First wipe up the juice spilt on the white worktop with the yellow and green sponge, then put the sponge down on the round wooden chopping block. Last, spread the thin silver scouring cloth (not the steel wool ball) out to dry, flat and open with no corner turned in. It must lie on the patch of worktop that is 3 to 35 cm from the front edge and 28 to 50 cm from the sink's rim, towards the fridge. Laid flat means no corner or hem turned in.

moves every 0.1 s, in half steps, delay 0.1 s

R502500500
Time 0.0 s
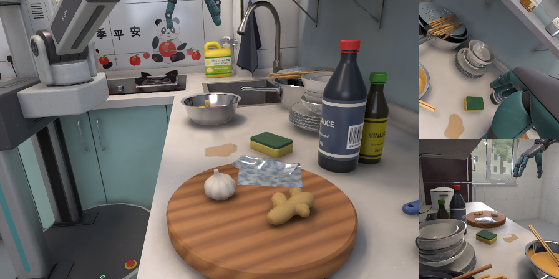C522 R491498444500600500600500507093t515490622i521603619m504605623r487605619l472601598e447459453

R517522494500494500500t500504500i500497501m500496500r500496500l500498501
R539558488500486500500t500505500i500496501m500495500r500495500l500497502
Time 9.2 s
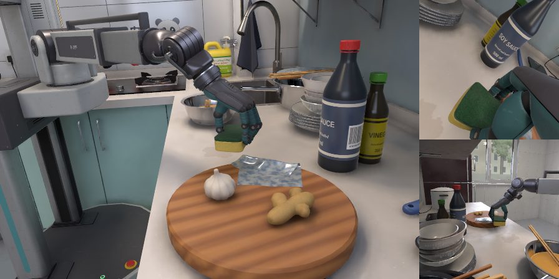C522 R514559409500600501596501471047t516512623i521575623m504573623r487569619l473569607e468510432

R484452413498532500500
R484462413498530500500
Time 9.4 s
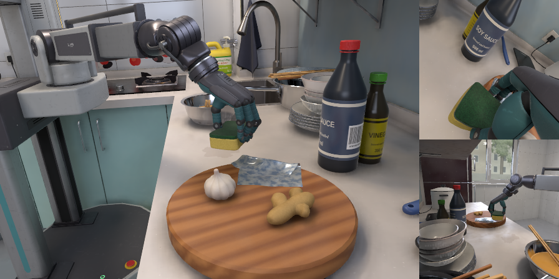C522 R512554399500600500591501460047t516512623i521575623m504573623r487569619l473569607e468506426

R486470409498530500500
R485484405498528500500
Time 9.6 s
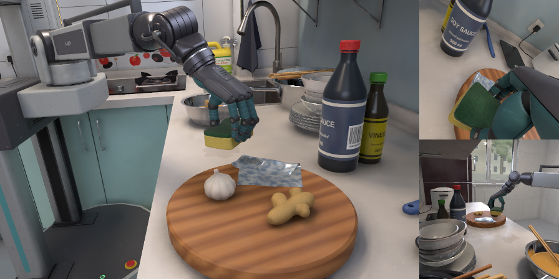C522 R510550389500600500586500449047t516512623i521575623m504573623r487569619l473569607e467502420

R483494401498528500500
R483498403498526500500
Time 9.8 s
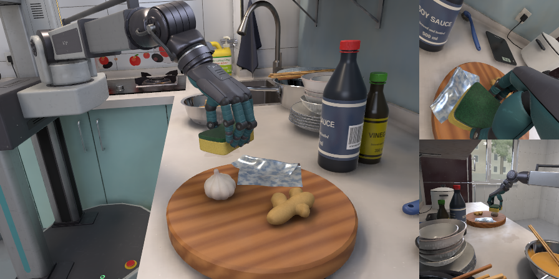C522 R508549379500600500580500440047t516512623i521575623m504573623r487569619l473569607e467500413

R483500401498526500500
R485500403498526500500
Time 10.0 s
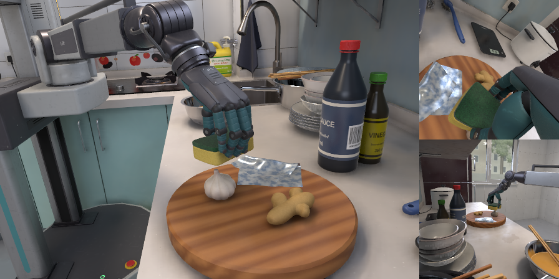C522 R506549368500600500574500433047t516512623i521575623m504573623r487569619l473569607e467500405

R483502403498526500500
R486506407498526500500
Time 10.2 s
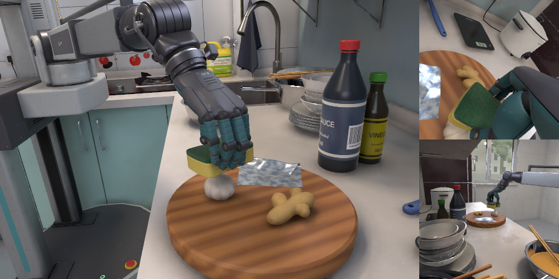C522 R504548357500600500567500426047t516512623i521575623m504573623r487569619l473569607e468500397

R487512417498524500500
R492532443498514500500
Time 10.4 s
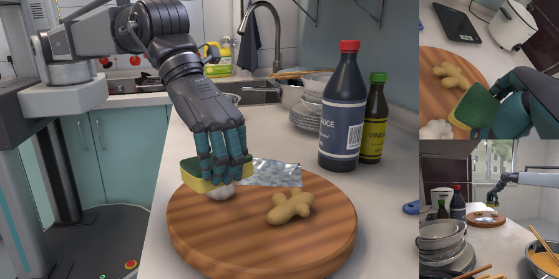C522 R503549347500600500559500419047t516512623i521575623m504573623r487569619l473569607e468500389

R494550466498506500500
R498558482
